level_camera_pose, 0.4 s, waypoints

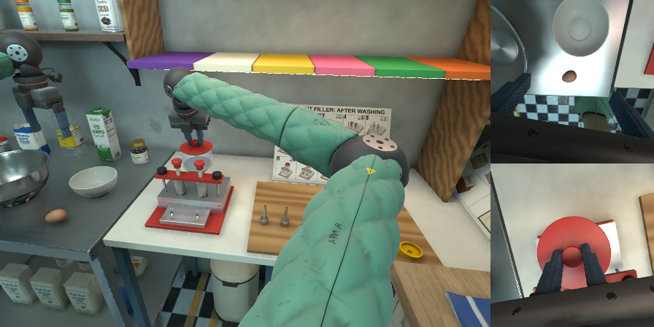R -158 346 763, 5 94 34, 99 0 -14, 26. L -555 280 689, 0 100 0, 95 0 -32, 110. Base. Camera 551, 0 49 87, 100 -1 0
R460587441505594534599500486026 L361570422500600500595500468110 B500500500

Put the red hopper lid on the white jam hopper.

R461588441505594534599500486017
